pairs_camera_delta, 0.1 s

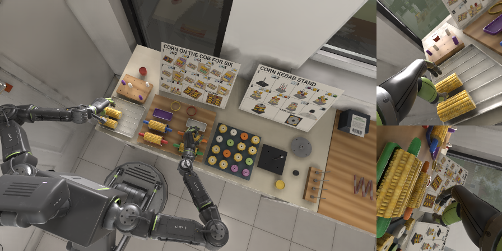R 59 41 1068, 71 -40 58, -60 -77 22, 26, tips 15 27 124, 24 67 125, 6 68 125, -10 40 66, -21 39 60. L -444 -84 1151, 3 27 96, -36 90 -24, 52, tips 15 -13 125, 24 -81 125, 7 -81 125, -10 -40 66, -22 -39 59. Base. Camera 1159, 0 -26 -96

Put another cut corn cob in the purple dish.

R: position x=+0 y=+0 z=+0 grip=+1 thumb thumb_x=+1 thumb_y=-1 thumb_z=+0 index index_x=+0 index_y=+0 index_z=+0 middle middle_x=+0 middle_y=+0 middle_z=+0 ring ring_x=+0 ring_y=+0 ring_z=+0 little little_x=+0 little_y=+0 little_z=+0 | L: position x=+1 y=+7 z=+22 rotation rx=+0.4 ry=+0.4 rz=-0.1 grip=+1 thumb thumb_x=+0 thumb_y=+0 thumb_z=+0 index index_x=+0 index_y=+0 index_z=+0 middle middle_x=+0 middle_y=+0 middle_z=+0 little little_x=+0 little_y=+0 little_z=+0 | base forward=+0 left=+0 turn_left=+0.0
